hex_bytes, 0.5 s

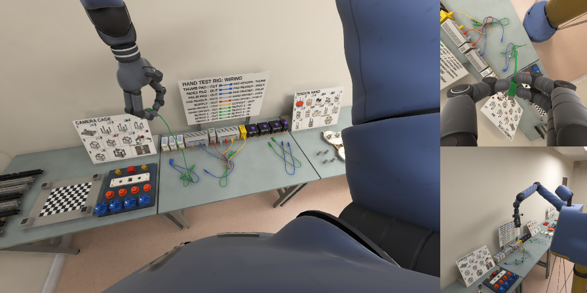R -234 335 412, 0 100 0, -40 0 -92, 7, tips 0 -17 158, 15 11 160, -15 14 160. Base. Head -12 52. Camera 874, 0 79 61, 100 0 0

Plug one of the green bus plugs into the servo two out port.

7F97ED7697F57FE8A4FFF800800800800800800800800800800800800800800
